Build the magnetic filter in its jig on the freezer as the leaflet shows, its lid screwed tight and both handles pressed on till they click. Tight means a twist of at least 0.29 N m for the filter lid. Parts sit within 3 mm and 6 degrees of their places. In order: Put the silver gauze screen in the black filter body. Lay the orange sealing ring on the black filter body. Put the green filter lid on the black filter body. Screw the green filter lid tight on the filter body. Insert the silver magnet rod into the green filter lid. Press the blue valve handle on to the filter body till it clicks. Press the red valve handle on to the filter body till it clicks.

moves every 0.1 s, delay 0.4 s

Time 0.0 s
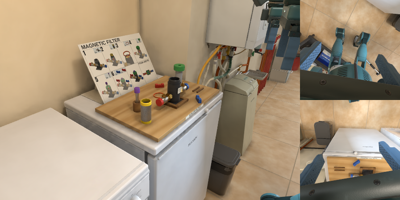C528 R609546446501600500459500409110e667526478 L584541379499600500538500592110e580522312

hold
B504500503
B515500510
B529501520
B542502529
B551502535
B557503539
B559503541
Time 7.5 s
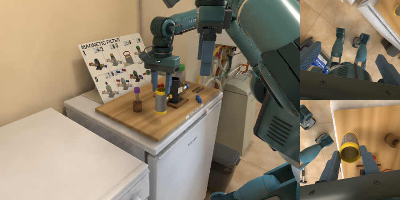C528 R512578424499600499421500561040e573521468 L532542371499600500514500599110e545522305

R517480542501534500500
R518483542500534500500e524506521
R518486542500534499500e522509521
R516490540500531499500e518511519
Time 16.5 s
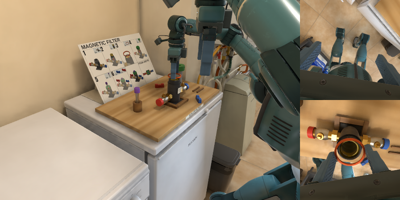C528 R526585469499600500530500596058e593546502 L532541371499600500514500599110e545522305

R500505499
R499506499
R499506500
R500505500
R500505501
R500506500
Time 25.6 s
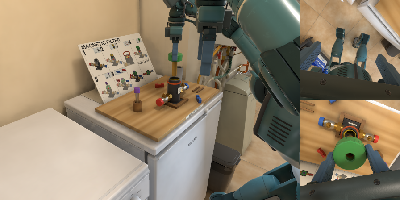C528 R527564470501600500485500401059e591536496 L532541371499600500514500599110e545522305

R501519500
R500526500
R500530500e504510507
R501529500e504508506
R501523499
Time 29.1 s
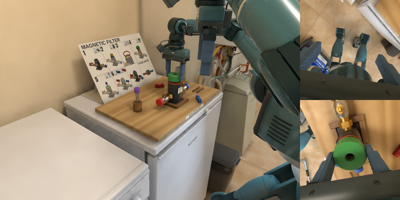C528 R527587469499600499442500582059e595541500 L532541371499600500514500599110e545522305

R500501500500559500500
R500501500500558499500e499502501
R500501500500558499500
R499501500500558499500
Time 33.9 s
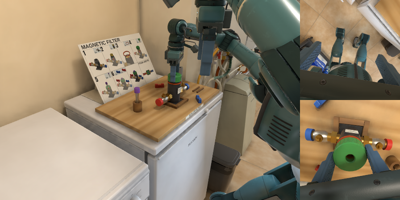C528 R528588469501600499448500415059e591553504 L532541371499600500514500599110e545522305

R500500500500559500500
R500500500500559500500
R500500500500558500500
R500499500500558500500e502493498
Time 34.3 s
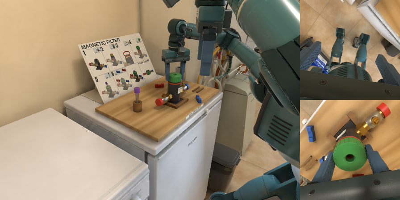C528 R528588469500600499401500487059e592551503 L532542371499600500514500599110e545522305

R500499500500559500500
R500500500500559500500
R501500500500558500500e502494498
R501500500500558500500
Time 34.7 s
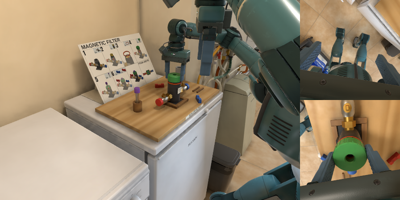C528 R527588469499600500428500569059e592549503 L532542371499600500514500599110e545522305

R501500500500558500500
R501499500500559500500e502495499
R501499500500559500500
R501499500500558500500e503493498
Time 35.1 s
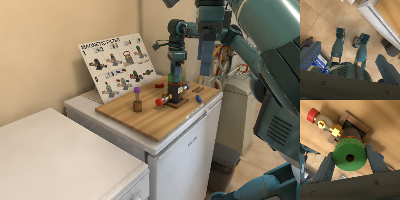C528 R526588469499600500509500600059e593547502 L532542371499600500514500599110e545522305

R501499500500558500500
R501499500500559500500
R500500500500558500500e502492497
R500500499500554500500
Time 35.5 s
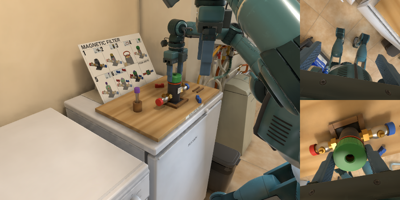C528 R526588469500600501583500555059e594544502 L532542371499600500514500599110e545522305

R500499500500534500500
hold
hold
R500499500500500500500
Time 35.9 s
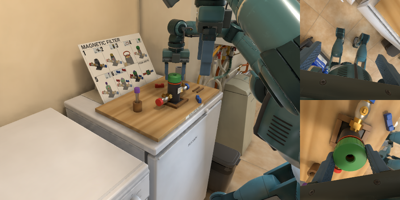C528 R527588470500600501596500472059e595542501 L532541371499600500514500599110e545522305

R500499500500500500514
R500499500500500500511
hold
hold
R500500500500496500500
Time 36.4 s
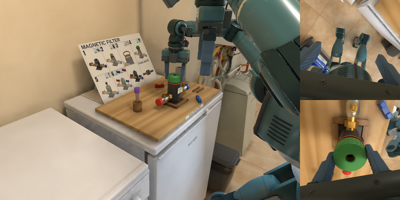C528 R527588470501600501593500462059e595541500 L532541371499600500514500599110e545522305

R500500500500475500500
R500501500500453500500e499505502
R501501500500444500500
R501500499500442500500
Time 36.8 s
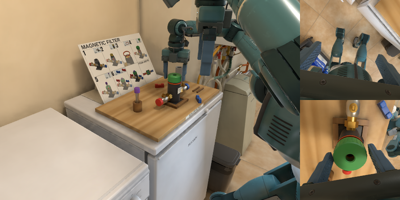C528 R527588470501600501593500463070e595541500 L532541371499600500514500599110e545522305

R500500500500442500500e498505502
R500500500500442500500
R500500500500442500500
R500501500500441500500e499505501
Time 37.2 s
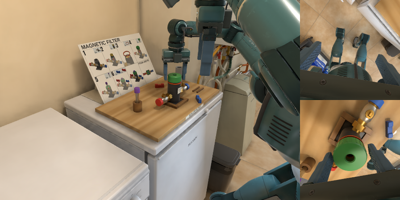C528 R526588470500600501595500531070e594544502 L532542371499600500514500599110e545522305

R499500500500441500500
R500499500500442500500
R500500500500442500500e499504502
R500500500499442500500
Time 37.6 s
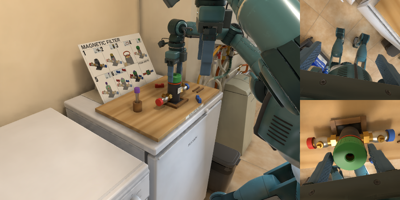C528 R526588469500600500535500594070e593547502 L532542371499600500514500599110e545522305

R500500500500442500500
R500501501500442500500e499504501
R500500500500442500500
R500499500500441500500
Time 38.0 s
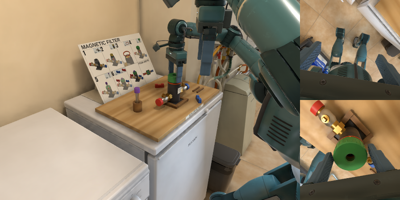C528 R527588468499600500449500586070e592549503 L532541371499600500514500599110e545522305

R500500500500441500500
R500500500500442500500e499502500
R500500500500442500500
R500499500500442500500
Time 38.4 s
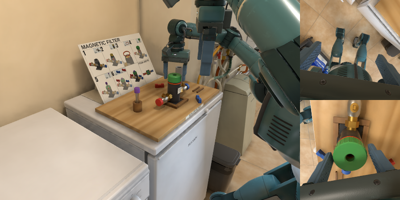C528 R528588469500600499401500514070e592551503 L532541371499600500514500599110e545522305

R500500500500442499500e497503500
R500500500500446499479
R500500500500466500500
hold
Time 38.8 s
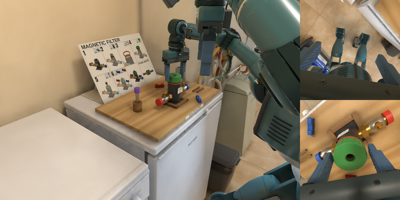C528 R528588469500600499427500431070e591553504 L532541371499600500514500599110e545522305

hold
R500500500500504500500
R500501500500525500500
R500501500500547500500e502495499
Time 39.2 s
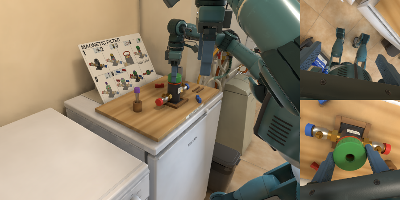C528 R528588470501600500482500402058e590554504 L532541371499600500514500599110e545522305

R500501500500556500500
R500501500500558500500
R500501500500559500500e502495499
R500501500500559500500
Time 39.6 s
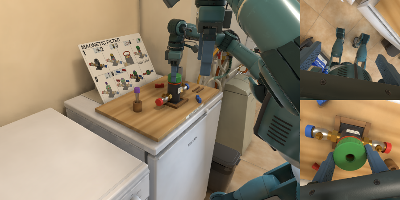C528 R528588470501600500457500410058e591553504 L532541371499600500514500599110e545522305

R500501500500558500500
R500501500500558500500e502495499
R500501500500559500500
R500501500500559500500
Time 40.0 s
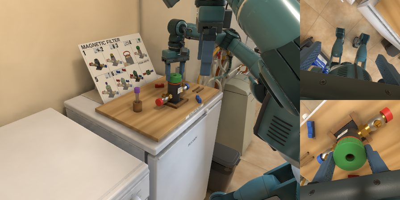C528 R528588469500600499403500477058e592551503 L532541371499600500514500599110e545522305

R500501500500558500500
R500501500500558500500e502493498
R500501500500558500500
R501501500500559500500
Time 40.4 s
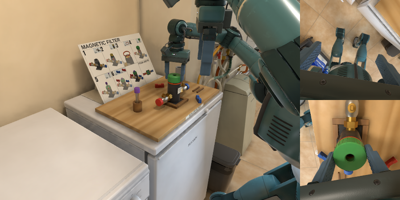C528 R527588468499600499421500561058e592549503 L532541371499600500514500599110e545522305

R501501500500559500500
R501501500500558499500e502493498
R501501500500558499500
R501501500500559500500
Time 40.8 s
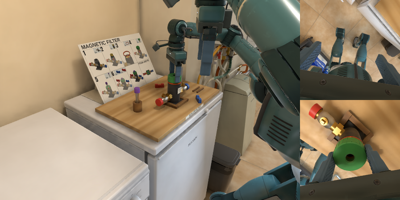C528 R526588469499600500498500600058e593547503 L532541371499600500514500599110e545522305

R501501500500559500500e502494498
R501501500500558500500
R501501500500558500500
R500501500500554500500e502493497
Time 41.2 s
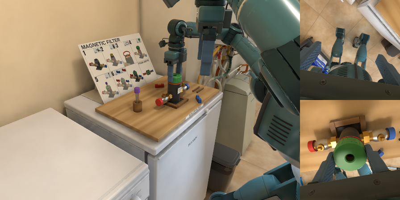C528 R526588469499600501577500564058e594545502 L532541371499600500514500599110e545522305

R500501500500534500500
hold
hold
R500501500500500500500
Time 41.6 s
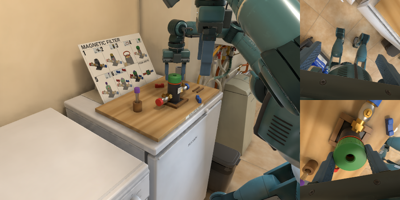C528 R527588470500600501598500481058e595542501 L532542371499600500514500599110e545522305

hold
R500501500500500500514
R500501500500500500512
hold
hold
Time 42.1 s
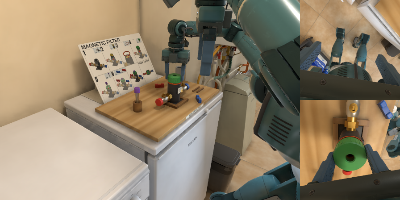C528 R527588470500600501592500462058e595541501 L532541371499600500514500599110e545522305

R500499500500495500500
R500499500500475500500
R500500500500454500500
R500500500500444500500e498506502
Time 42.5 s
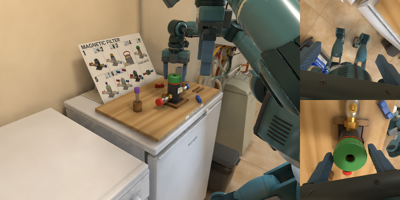C528 R527589470500600501592500462070e595542501 L532541371499600500514500599110e545522305

R500500500500442500500
R500500500500442500500
R500500500500443500500e499503501
R500500500500443500500
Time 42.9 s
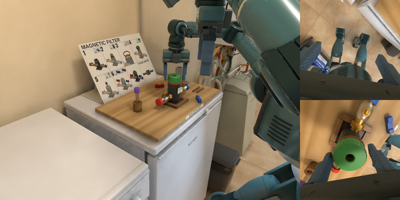C528 R526589470500600501598500520070e594544501 L532542371499600500514500599110e545522305

R500500500500442500500
R500501500500442500500
R500500500500442500500e499504501
R500500500500442500500
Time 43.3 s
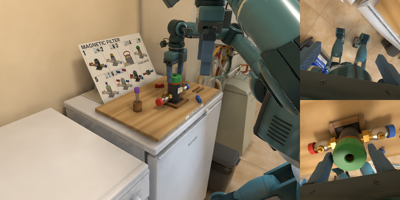C528 R526588469499600501547500588070e594546502 L532541371499600500514500599110e545522305

R500500500500442500500
R500500500500443500500e499503501
R500500500500443500500
R500500500500442500500
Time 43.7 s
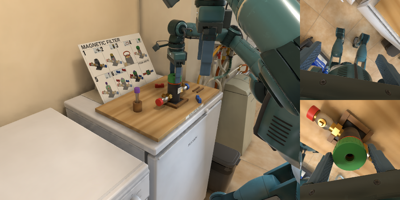C528 R527588469499600500461500592070e593549503 L532541371499600500514500599110e545522305

R500501500500442500500
R500501500500442500500e499501500
R500500500500442499500
R500499500500443500500
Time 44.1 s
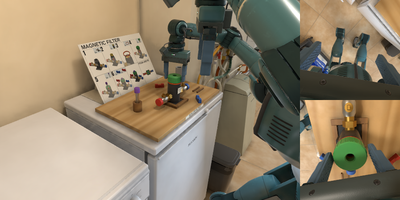C528 R527589469500600499404500528070e592551503 L532541371499600500514500599110e545522305

R500500500500447500479
R500500500500467500500
R500500500500488500500
hold
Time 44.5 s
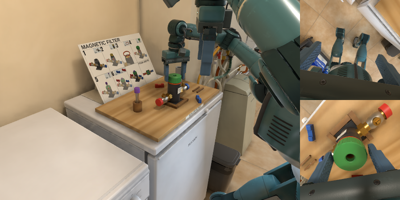C528 R528589469500600499417500444070e591552504 L532541371499600500514500599110e545522305

R500500500500504500500
R500500500500524500500e501496499
R500500500500545500500
R500500500500554500500
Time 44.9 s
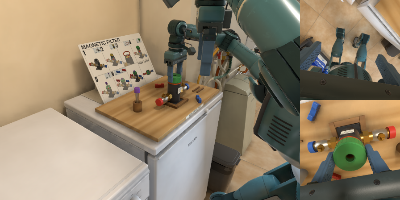C528 R528589469500600499438500422059e591553504 L532542371499600500514500599110e545522305

R500500500500556500500e502495499
R500500500500556500500
R500500500500555500500
R500500500500555500500e502495499
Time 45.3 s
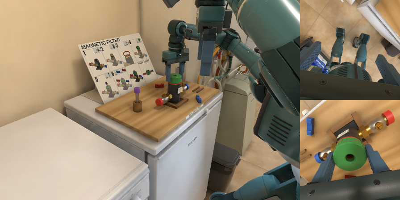C528 R528589469500600499405500468059e591552504 L532541371499600500514500599110e545522305

R500500500500556500500
R500500500500556500500
R501500500500556500500e503495499
R501500500500556500500
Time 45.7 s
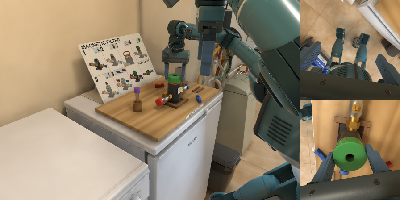C528 R527589469500600499413500550059e592550503 L532541371499600500514500599110e545522305

R500500500500556500500
R500500500500555500500e502493498
R500500500500555500500
R501500500500556500500
